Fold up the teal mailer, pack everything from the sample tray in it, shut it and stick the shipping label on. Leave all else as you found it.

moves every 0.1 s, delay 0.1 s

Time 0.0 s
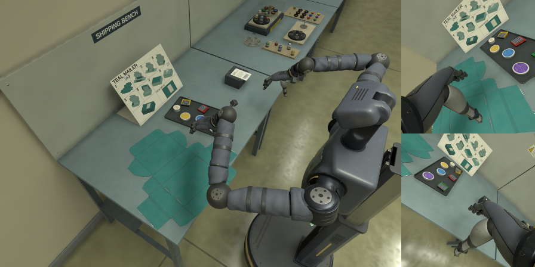C550 R596739518500600500415500552096t515488623i521606624m504606625r487607622l472604602e697684501 L502739446500600500585500448096t515512623i521394624m504394625r487393622l472396602e513720358

hold
R500498500 L500497500
R500492500e500492500 L500491500e500492500
R500484500e500483500 L500484500e500484500
R500477499e500479500 L500478500e500479500
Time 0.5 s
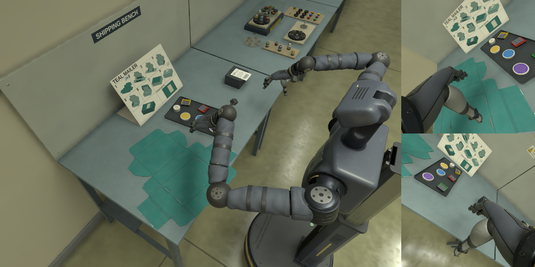C550 R596735519500600500415500552096t515488623i521606624m504606625r487607622l472604602e697680501 L502735446500600500585500448096t515512623i521394624m504394625r487393622l472396602e512716358

R501474499e500480500 L501475499e500477501
R500476500e500479500 L501475499e500477500
R500479500e500478500 L500478500e500478500
R500478500e500478500 L499479500e500479500
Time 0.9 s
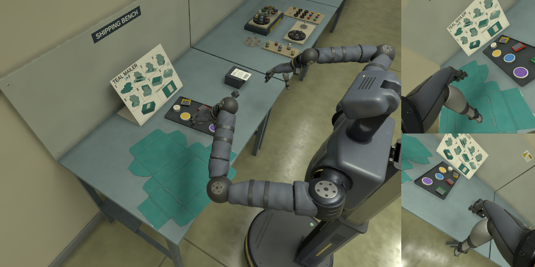C550 R596724518500600500415500552096t515488623i521606624m504606625r487607622l472604602e697671501 L502724446500600500585500448096t515512623i521394624m504394625r487393622l472396602e512706358

R500478500e500478500 L500479500e500478500
R500478500e500478500 L500479500e500478500
R500481499e500478500 L500481499e500480499
R500488500e499482500 L500488499e500485498
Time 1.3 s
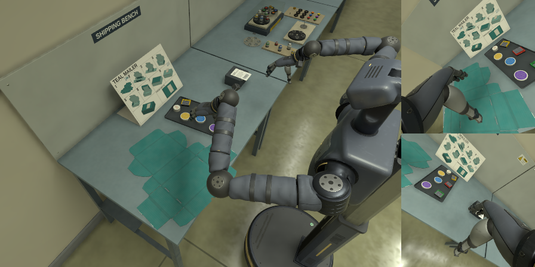C550 R596715518500600500415500552096t515488623i521606624m504606625r487607622l472604602e697661501 L502715446500600500585500448096t515512623i521394624m504394625r487393622l472396602e512696358

L500496500
hold
hold
hold
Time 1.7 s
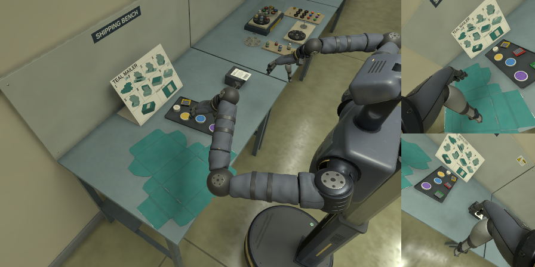C550 R596714519500600500415500552096t515488623i521606624m504606625r487607622l472604602e697659501 L502714446500600500586500448096t515512623i521394624m504394625r487393622l472396602e512695358

hold
R500499499 B500500501
B500500506
B500500514
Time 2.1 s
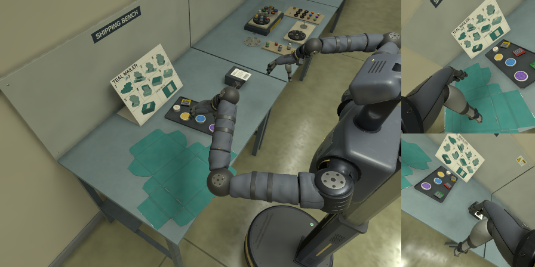C550 R595714518500600500414500552096t515488623i521606624m504606625r487607622l472604602e697659502 L502714445500600500586500449096t515512623i521394624m504394625r487393622l472396602e513695357

B500500523
L499500498 B500500532
B500500540
R499499499 B500500547
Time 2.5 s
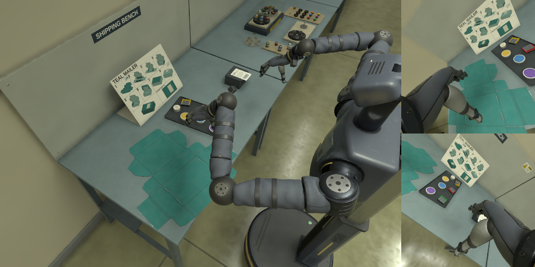C550 R582714514500600500410500544096t515488623i521606624m504606625r487607622l472604602e685659507 L496714432500600500590500457096t515512623i521394624m504394625r487393622l472396602e515695345

R499499499 B500500554
R499500499 B500500560
L500500499 B500500566
B500500571
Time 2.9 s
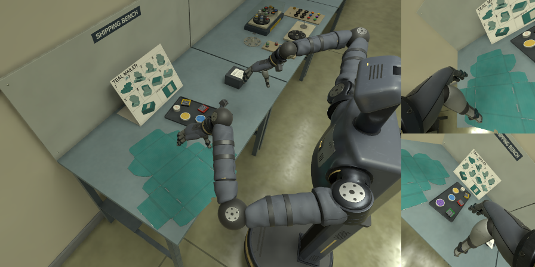C550 R559714502500600500404500527096t515488623i521606624m504606625r487607622l472604602e661659514 L489714406500600500597500474096t515512623i521394624m504394625r487393622l472396602e523695324

L500499498 B500500575
B500500577
R500499499 B500500579
B500500580
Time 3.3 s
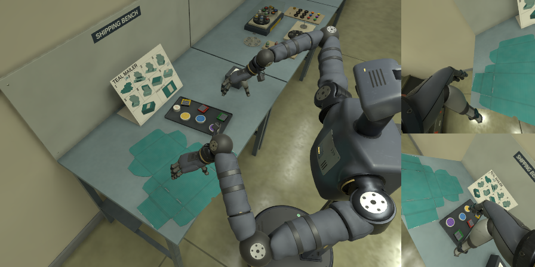C550 R532714480500600500400500503096t515488623i521606624m504606625r487607622l472604602e628659516 L487714370500600500600500497096t515512623i521394624m504394625r487393622l472396602e539695299

L500500500 B500500581
B500500580
B500500579
B500500576
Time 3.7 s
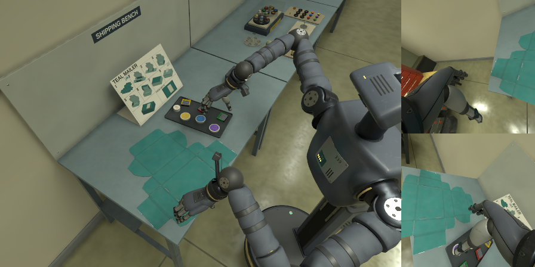C550 R510714452500600500402500479096t515488623i521606624m504606625r487607622l472604602e595660510 L493714334500600500598500522096t515512623i521394624m504394625r487393622l472396602e562695278

B500500572
B500500567
B500500561
B500500555
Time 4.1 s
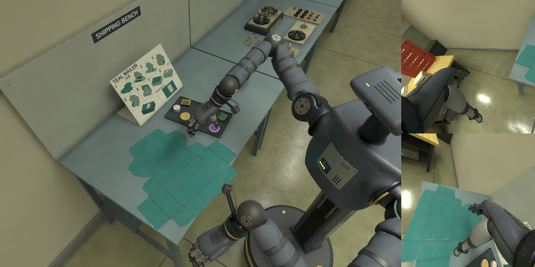C550 R498714424500600500409500459096t515488623i521606624m504606625r487607622l472604602e568660499 L506714305500600500591500542096t515512623i521394624m504394625r487393622l472396602e584695265

R500500501 B500500549
L500499501 B500500542
B500500533
R501500501 B500500525
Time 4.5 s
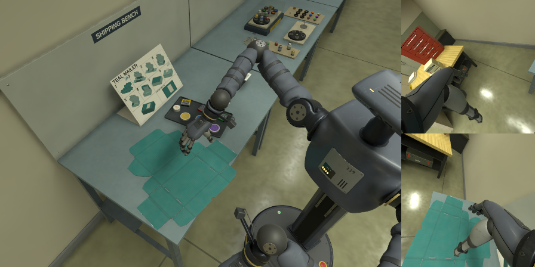C550 R493714406500600500415500447096t515488623i521606624m504606625r487607622l472604602e553659489 L516714289500600500585500553096t515512623i521394624m504394625r487393622l472396602e600695259

L499500502 B500500516
R500500502 B500500508
B504500502
B513500500
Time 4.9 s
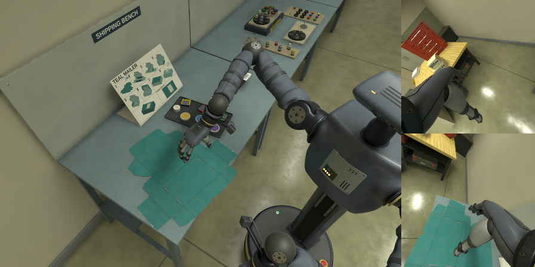C550 R492714401500600500417500444096t515488623i521606624m504606625r487607622l472604602e550659486 L519714286500600500583500556096t515512623i521394624m504394625r487393622l472396602e603695258

B525500499
B536500499
B546500499
B553500499
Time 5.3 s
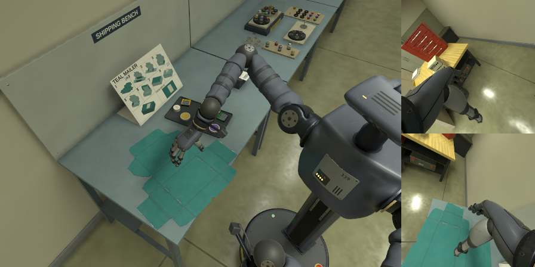C550 R480714393500600500417500445096t515488623i521606624m504606625r487607622l472604602e538659478 L506714278500600500583500556096t515512623i521394624m504394625r487393622l472396602e590695250

B559500499
B563500500
B564500500
B563500500
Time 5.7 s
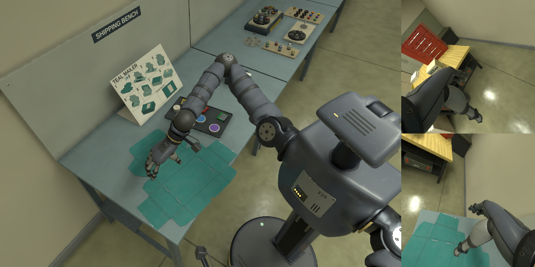C550 R457714378500600500417500445096t515488623i521606624m504606625r487607622l472604602e515659463 L483714263500600500583500556096t515512623i521394624m504394625r487393622l472396602e567695235

B559500499
B554500499
B546500500
B537500500
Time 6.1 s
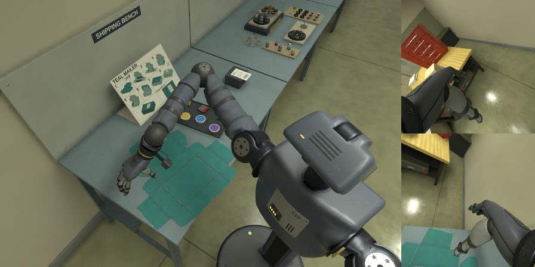C550 R436714365500600500417500445096t515488623i521606624m504606625r487607622l472604602e495659450 L463715249500600500583499556096t515512623i521394624m504394625r487393622l472396602e547695222

B526500500
B514500500
B504500498
B500500493
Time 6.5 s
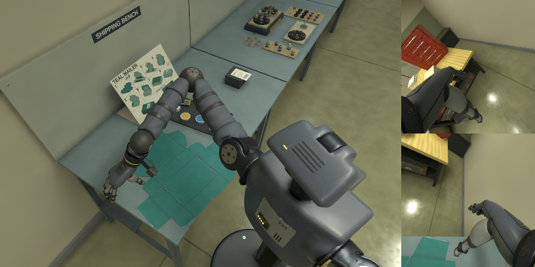C550 R430714361500600500417500445096t515488623i521606624m504606625r487607622l472604602e489659446 L456715245500600500583499555096t515512623i521394624m504394625r487393622l472396602e541695218

R503498502 B500500484
B500500474
R498501500 L497501500 B500500465
R499501501 B500500457
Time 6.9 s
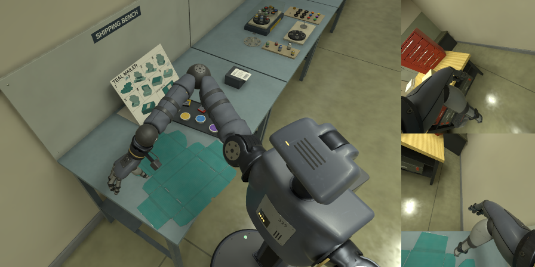C550 R433714371500600500413500451096t515488623i521606624m504606625r487607622l472604602e497659452 L450714254500600500587500549096t515512623i521394624m504394625r487393622l472396602e532695220

L500499502 B500500450
R502499502 B500500443
B500500437
R500500501 L500500501 B500500431
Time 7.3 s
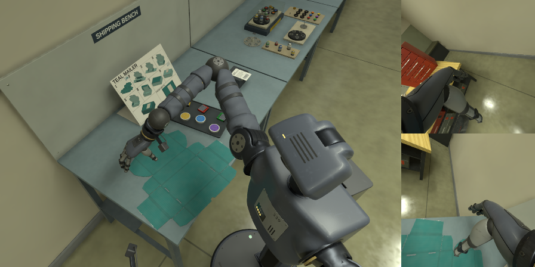C550 R441714396500600500406500467096t515488623i521606624m504606625r487607622l472604602e518658463 L438714277500600500594500534096t515512623i521394624m504394625r487393622l472396602e512695229

B500500427
B500500424
B500500422
B500500420
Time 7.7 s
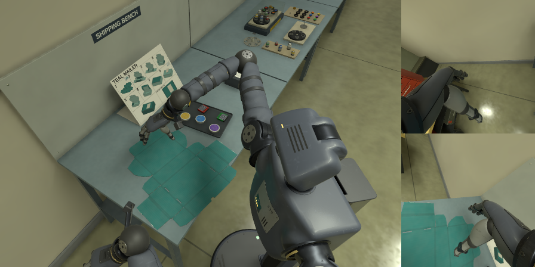C550 R458714425500600500401500489096t515488623i521606624m504606625r487607622l472604602e549658473 L427714310500600500599500511096t515512623i521394624m504394625r487393622l472396602e489695247

B500500419
B500500420
B500500422
B500500425
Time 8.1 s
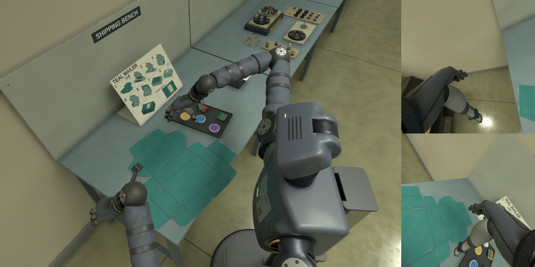C550 R482714451500600500401500514096t515488623i521606624m504606625r487607622l472604602e582658475 L425714347500600500599500486096t515512623i521394624m504394625r487393622l472396602e469695270

B500500429
B500500434
B500500440
B500500446
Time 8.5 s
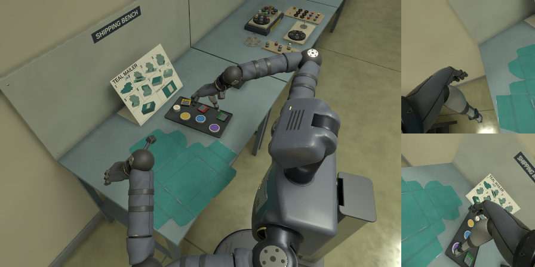C550 R508714467500600500406500534096t515488623i521606624m504606625r487607622l472604602e610658470 L430714377500600500594500466096t515512623i521394624m504394625r487393622l472396602e458695293

B500500453
B500500461
R499500499 L499500498 B500500470
B500500479
